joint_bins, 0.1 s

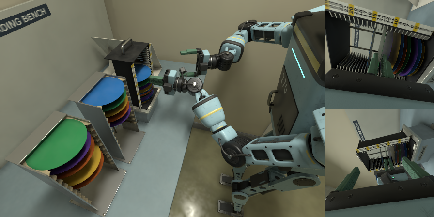R joints 75 55 -87 131 -27 -55 5, 505 -141 260, 93 37 0, 0 -1 -100, 110. L joints 43 -10 -39 86 -52 -49 -36, 628 -23 233, 100 -1 0, 0 0 -100, 10. Torso joints 499. Base. Camera 361 543 694, 24 -64 -73, -95 -31 -4

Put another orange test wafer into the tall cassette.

128 128 128 128 128 128 128 255 125 128 127 132 128 126 126 23 128 128 128 128
